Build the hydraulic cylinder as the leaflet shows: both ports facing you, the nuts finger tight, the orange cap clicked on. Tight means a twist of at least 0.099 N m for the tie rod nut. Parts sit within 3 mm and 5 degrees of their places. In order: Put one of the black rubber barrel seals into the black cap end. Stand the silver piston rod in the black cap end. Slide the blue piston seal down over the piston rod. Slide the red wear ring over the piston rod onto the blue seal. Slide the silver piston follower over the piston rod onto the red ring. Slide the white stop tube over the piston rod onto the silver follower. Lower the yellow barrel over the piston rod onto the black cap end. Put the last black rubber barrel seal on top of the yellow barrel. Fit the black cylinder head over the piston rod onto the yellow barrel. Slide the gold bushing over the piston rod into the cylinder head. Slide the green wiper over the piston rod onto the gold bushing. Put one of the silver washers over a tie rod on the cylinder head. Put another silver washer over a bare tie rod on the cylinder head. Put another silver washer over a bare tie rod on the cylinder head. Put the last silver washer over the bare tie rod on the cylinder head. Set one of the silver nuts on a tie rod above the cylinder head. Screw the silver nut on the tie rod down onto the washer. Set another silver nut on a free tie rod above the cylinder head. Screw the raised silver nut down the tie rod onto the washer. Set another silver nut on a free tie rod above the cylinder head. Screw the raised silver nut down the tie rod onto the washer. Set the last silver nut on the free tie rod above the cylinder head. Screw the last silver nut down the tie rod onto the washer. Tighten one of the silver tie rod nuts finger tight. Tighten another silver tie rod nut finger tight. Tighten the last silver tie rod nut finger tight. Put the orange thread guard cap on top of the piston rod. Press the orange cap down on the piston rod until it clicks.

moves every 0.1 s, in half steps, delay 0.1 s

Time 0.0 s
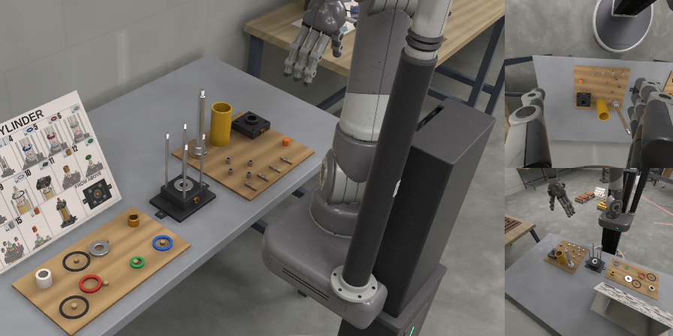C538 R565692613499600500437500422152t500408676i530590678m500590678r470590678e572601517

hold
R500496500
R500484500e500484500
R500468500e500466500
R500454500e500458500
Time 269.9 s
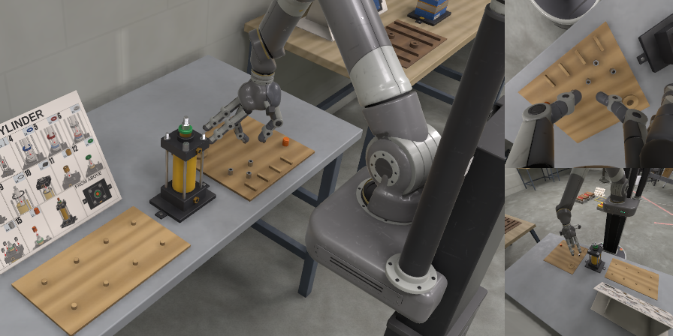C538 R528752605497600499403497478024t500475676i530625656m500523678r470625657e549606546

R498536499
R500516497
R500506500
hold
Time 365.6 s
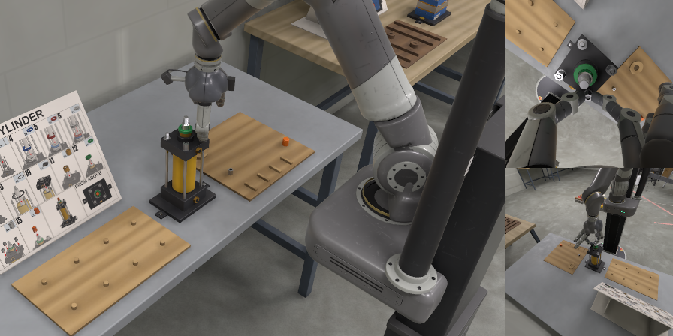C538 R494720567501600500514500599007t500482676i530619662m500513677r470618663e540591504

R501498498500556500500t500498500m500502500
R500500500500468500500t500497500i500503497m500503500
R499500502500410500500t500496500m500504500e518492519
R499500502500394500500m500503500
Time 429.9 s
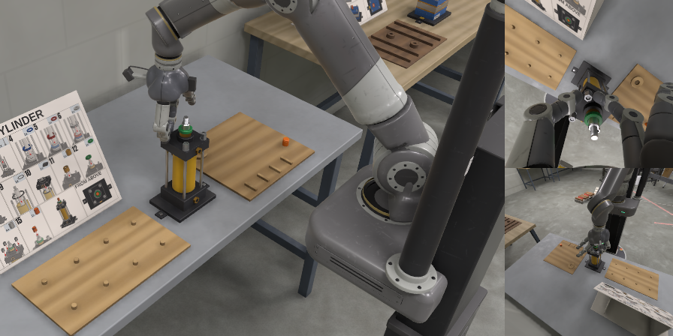C538 R472720565501600500506500600018t500476676i530621660m500518678r470624657e532598506

R499500502500396500500t500505500i500504496m500494500
R498500499500396500500t500505500m500494500
R498500499500444500500t500505500m500494499
R500500500500532500500t500502500m500494499
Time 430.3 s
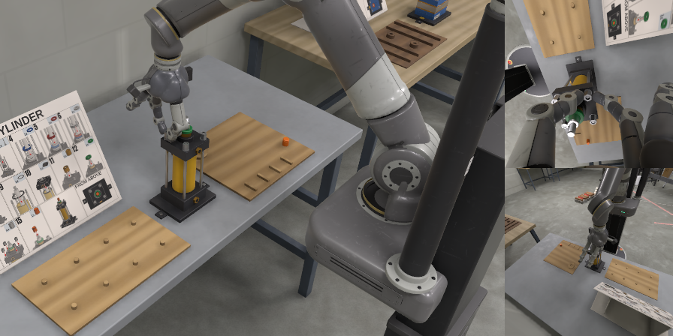C538 R472720565501600501431500572012t500480676i530620661m500515679r470625657e536596513

R502500501499590502500t500503499i500504496m500494498
R502500501499606502500t500508497i500501499m500487495r500494505
R503500500498606499500t500514494i500497502m500480490r500493506e478510467
R501500498500604500500t500514494i500494505m500479490r500492506
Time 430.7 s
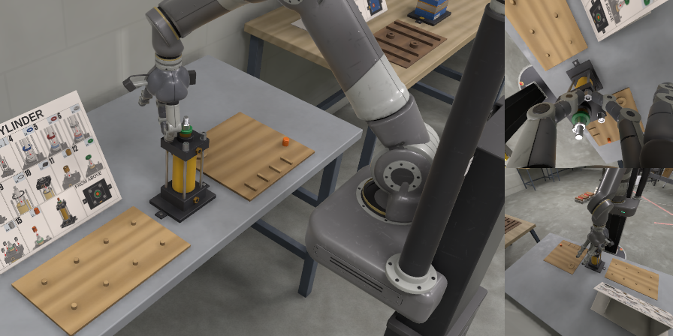C538 R472720565501600500474500596009t500481676i530620662m500513678r470623658e534597509

R501498498500604500500t500507498i500499501m500490496r500499501
R501498498500604500500t500499501i500506495m500501501r500505496
R500498500500556500500t500497500i500506495m500502500
R500498500500468500500t500497500m500503500
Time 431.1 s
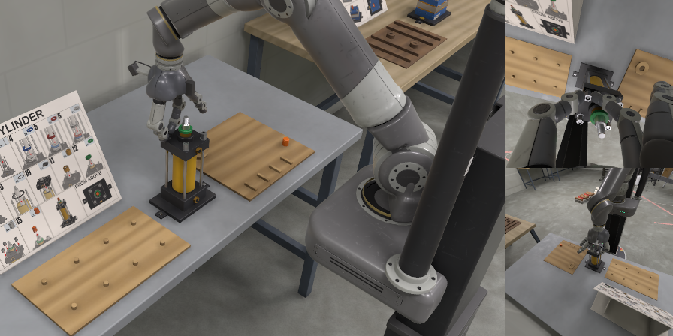C538 R472721565501600499553500585009t500481676i530615665m500514678r470620661e529599502

R499500502500412500500t500496500m500503500
R499500502500396500500m500503500
R500500500500394500500t500499500i500505496m500504500r500501499
R500500500500394500500i500506495
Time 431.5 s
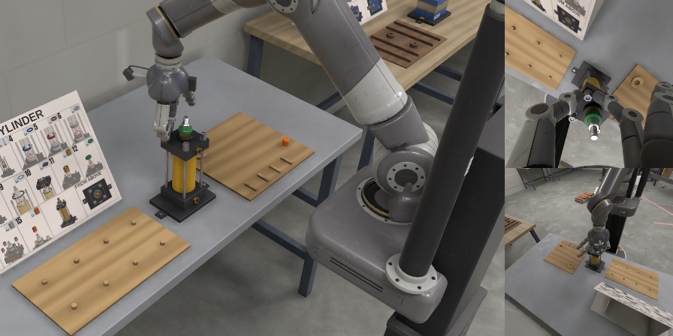C538 R472720565501600500506500600016t500477676i530616664m500518679r470623659e532598506

R500498500500396500500t500506500i500508493m500494500r500502498
R498500499500396500500m500494500
R498500499500444500500t500506500m500494500r500501499
R502500501500532500500t500501499m500497499
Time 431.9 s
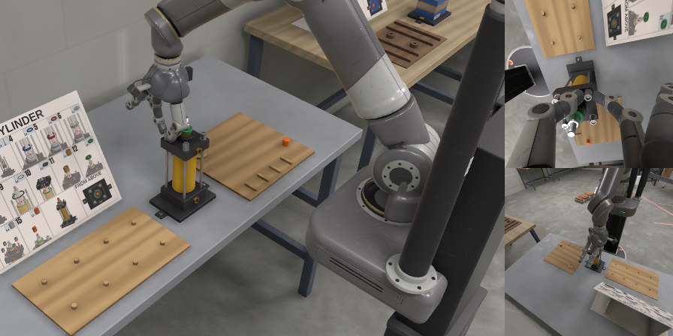C538 R472720564501600501431500572012t500480676i530623659m500516679r470624657e536596513

R502500501500590500500t500506497i500500499m500490496r500498502
R500500500500606500500t500511495i500497503m500483492r500494505e477508468
R500500500500606500500t500515493i500493506m500478489r500493506
R500500500500604500500t500515494i500492506m500479490r500492506
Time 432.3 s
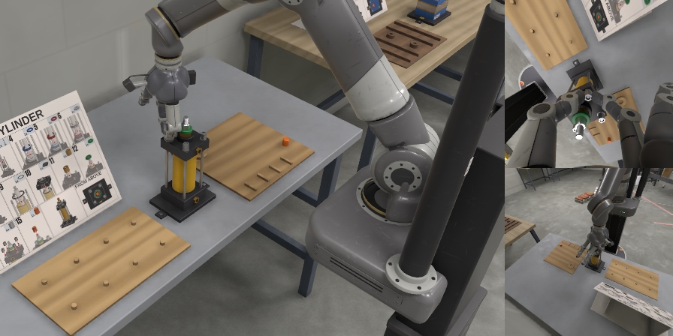C538 R472720565501600500474500597008t500482676i530620661m500513678r470623659e533597509

R502498501500604500500t500507498i500497502m500489496r500499501
R503498500500604500500t500499500i500504497m500500501r500505496
R501498498500580500500t500498500i500505496m500502500
R500500500500536500500t500497500m500503500r500503497
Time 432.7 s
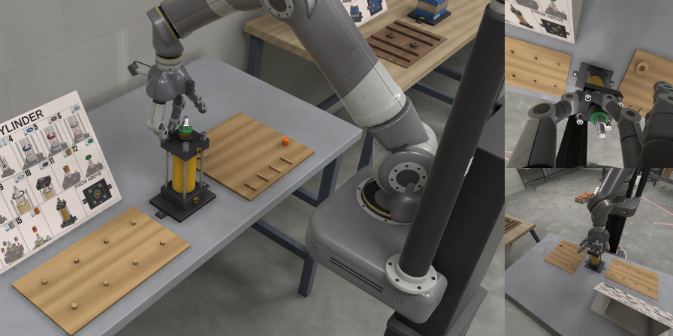C538 R472720565501600499553500585009t500481676i530616664m500514678r470619662e529599502

Rt500496500i500502499m500503499
Ri500501499m500503500
Rt500499500i500502498m500504500r500501499
R500500500500476500500i500503497r500502499
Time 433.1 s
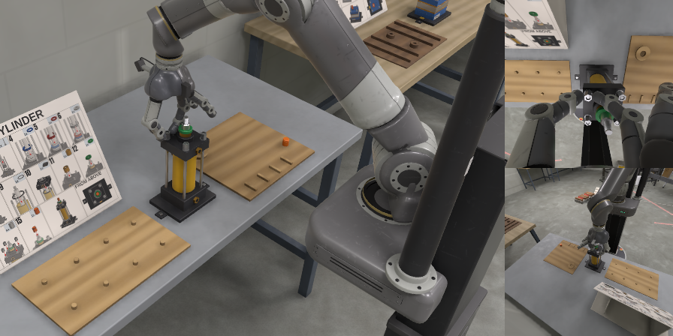C538 R472720565501600499566500575016t500478676i530620661m500517678r470622659e528600501

R500500500500432500500i500505496r500502499
R499498502500404500500r500501499
R499498502500396500500i500505496
R500500500500396500500i500504496
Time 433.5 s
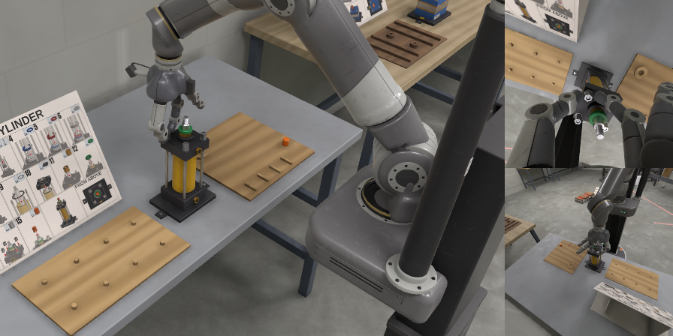C538 R472720565501600500526500597019t500477676i530621661m500520678r470624658e531598505

R500500500500396500500r500501499
R500498500500394500500t500505500m500495500
R498498499500396500500
Rt500505500m500495500
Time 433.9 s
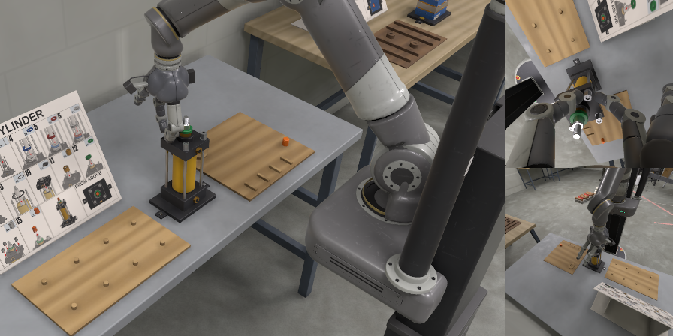C538 R472720565501600501447500585017t500478676i530624657m500519678r470624657e535596511

R500500500500532500500t500500499m500495500
R502500501500590500500t500499500m500494500e480506474
R502500501499606502500t500506498i500498502m500493497r500498502
R502500501499606502500t500512496i500494505m500486493r500494505
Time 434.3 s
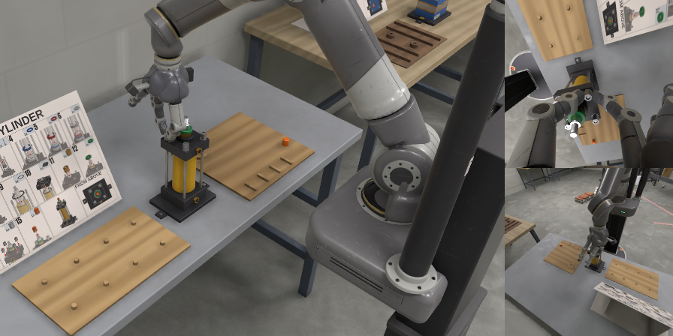C538 R472720565501600501454500589011t500480676i530624657m500514679r470625657e535597510

R503500500500604500500t500517493i500493506m500480489r500493506
R503500500500606500500t500507497i500498502m500490496r500498502
R503500500500604500500t500498500i500504496m500501501r500504496
Rt500496501m500502501
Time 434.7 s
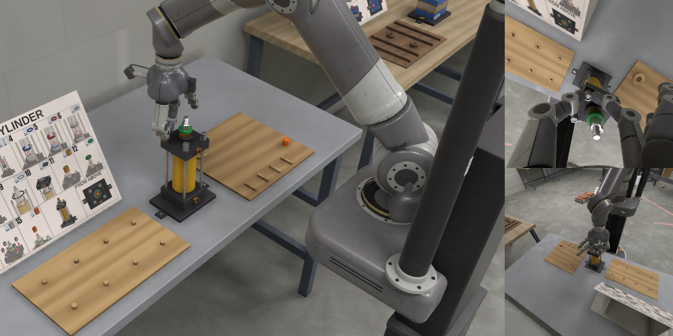C538 R472720565501600499534500594007t500482675i530619662m500513678r470619662e531598504

R500500500500468500500t500496500m500503500
R499500502500410500500t500495500m500504500
R499498502500394500500t500497500
R498500499500394500500t500499500i500501500m500505500r500501500
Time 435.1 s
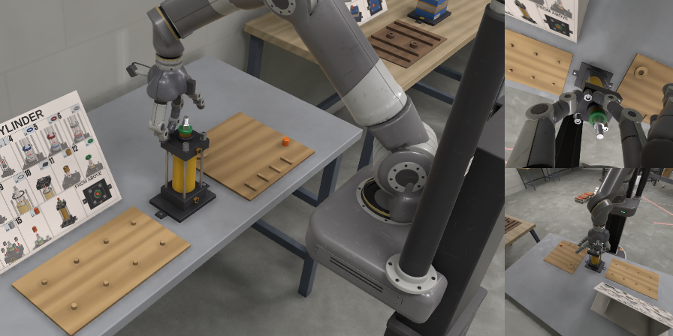C538 R472720565501600500526500596015t500478676i530623657m500516678r470624657e531598505

R498500499500396500500t500501500m500503500
R498498499500396500500t500505500m500494500
R500500500500396500500m500494500
R500500500500444500500t500505500m500494499
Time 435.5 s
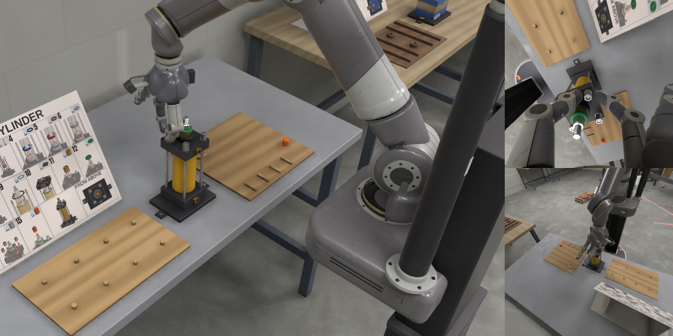C538 R472720565501600500447500585018t500478676i530625657m500519679r470625657e535596512

R500500500500532500500t500505500m500493499e490504487
R500500500500590500500t500503499m500494498
R500500500500606500500t500508496i500497503m500487494r500497503
R502500501500606500500t500513494i500493506m500480490r500493506
